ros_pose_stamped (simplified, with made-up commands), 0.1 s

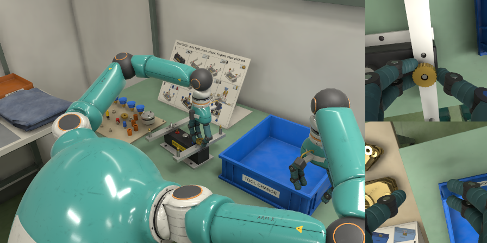R 368 -379 184, 0 0 -100, 15 99 0, 51, tips 0 -34 145, 12 34 147, -12 34 147. L 453 60 89, 0 3 -100, -27 -96 -3, 20, tips 0 19 145, 12 -18 147, -12 -18 147. Camera -286 -602 774, 60 61 -52, 69 -72 -4
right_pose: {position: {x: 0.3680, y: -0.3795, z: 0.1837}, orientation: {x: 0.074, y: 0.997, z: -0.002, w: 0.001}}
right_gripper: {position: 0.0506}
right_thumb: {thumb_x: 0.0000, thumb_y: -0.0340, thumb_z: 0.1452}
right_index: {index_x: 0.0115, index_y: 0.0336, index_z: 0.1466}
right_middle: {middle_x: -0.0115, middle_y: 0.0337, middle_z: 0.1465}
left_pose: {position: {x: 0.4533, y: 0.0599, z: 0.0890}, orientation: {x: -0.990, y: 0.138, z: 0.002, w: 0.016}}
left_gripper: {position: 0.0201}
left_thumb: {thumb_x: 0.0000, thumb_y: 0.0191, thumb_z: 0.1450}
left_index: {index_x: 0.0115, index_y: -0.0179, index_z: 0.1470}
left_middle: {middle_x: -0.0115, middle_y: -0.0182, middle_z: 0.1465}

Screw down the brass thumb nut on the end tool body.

right_pose: {position: {x: 0.3682, y: -0.3798, z: 0.1832}, orientation: {x: 0.074, y: 0.997, z: -0.002, w: 0.001}}
right_thumb: {thumb_x: 0.0000, thumb_y: -0.0340, thumb_z: 0.1450}
right_index: {index_x: 0.0115, index_y: 0.0337, index_z: 0.1465}
right_middle: {middle_x: -0.0115, middle_y: 0.0341, middle_z: 0.1464}
left_pose: {position: {x: 0.4524, y: 0.0593, z: 0.0888}, orientation: {x: -0.933, y: 0.359, z: 0.002, w: 0.013}}
left_gripper: {position: 0.0054}
left_thumb: {thumb_x: 0.0000, thumb_y: 0.0038, thumb_z: 0.1385}
left_index: {index_x: 0.0115, index_y: -0.0040, index_z: 0.1420}
left_middle: {middle_x: -0.0115, middle_y: -0.0062, middle_z: 0.1424}
